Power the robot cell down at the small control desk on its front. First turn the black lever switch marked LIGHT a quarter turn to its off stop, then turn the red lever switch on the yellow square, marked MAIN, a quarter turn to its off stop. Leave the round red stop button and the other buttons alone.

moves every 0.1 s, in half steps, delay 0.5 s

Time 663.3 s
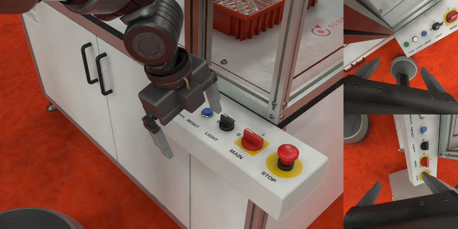C540 R507616374525596511572474564110e452524323 L493601447500600500492500400110e464526499

hold
hold
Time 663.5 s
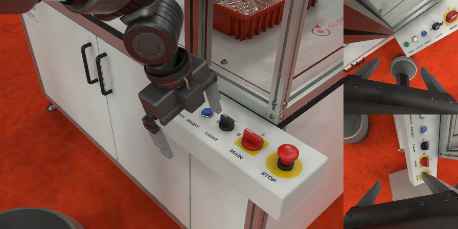C540 R507616374524596511572474564110e452524323 L493601446500600500492500400110e464526499

hold
hold
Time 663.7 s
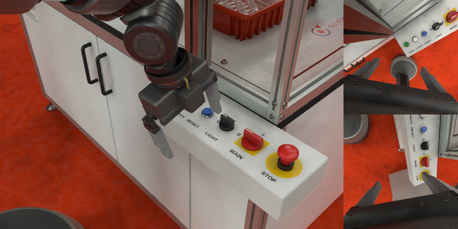C540 R507616374524596511572474564110e452524323 L493601446500600500492500400110e464526499

hold
hold
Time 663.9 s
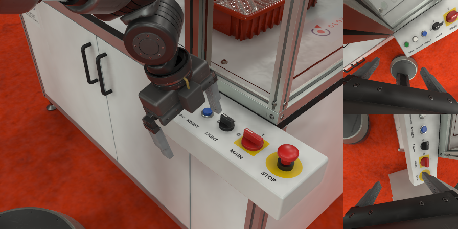C540 R507616374524596511572474564110e452524323 L493601446500600500492500400110e464526499

done
